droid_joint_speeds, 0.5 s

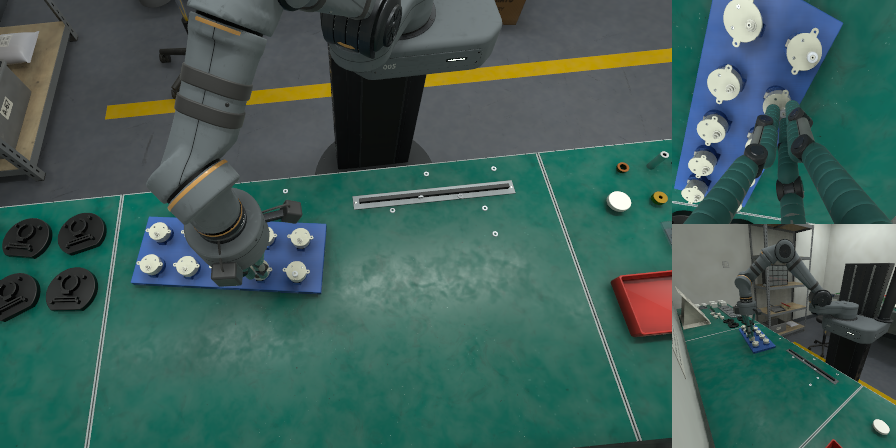R joints 33 1 35 96 -15 57 -16, 518 -304 863, 0 0 -100, 54 84 0, 9. Torso joints 695. Base. Camera 754 -163 1528, -42 0 -91, 10 99 -4

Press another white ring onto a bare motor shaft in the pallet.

[0.00, 0.00, 0.03, 0.01, 0.02, -0.05, 0.02, 0.94, 0.000, 0.000, 0.000, 0.000]
